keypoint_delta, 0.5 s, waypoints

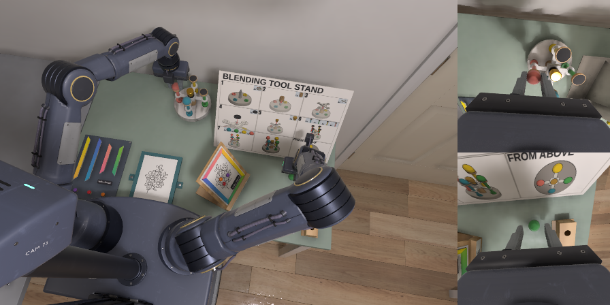R 234 1051 347, 3 98 17, 99 0 -17, 44. L -186 977 647, 0 100 0, 99 0 -17, 28. Base. Camera 1105, 0 93 37, 100 0 0

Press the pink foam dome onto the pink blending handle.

R500500500 L500498500493500501508500498 B500500500
